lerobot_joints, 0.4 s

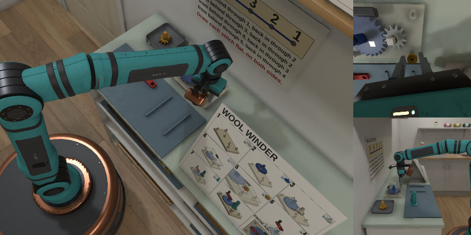R joints -5 6 99 0 75 146, 708 52 55, 0 0 -100, 63 -78 0, 34. Base. Camera 410 -445 1001, 16 41 -90, 96 -28 4
{"j1.pos": -4.6, "j2.pos": 5.6, "j3.pos": 99.1, "j4.pos": 0.0, "j5.pos": 74.8, "j6.pos": 145.7, "grip.pos": 31, "forward.pos": 0.0, "left.pos": 0.0, "turn_left.pos": 0.0}

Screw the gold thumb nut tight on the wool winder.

{"j1.pos": -4.6, "j2.pos": 5.7, "j3.pos": 99.0, "j4.pos": 0.2, "j5.pos": 75.2, "j6.pos": 90.6, "grip.pos": 31, "forward.pos": 0.1, "left.pos": -0.2, "turn_left.pos": 0.0}
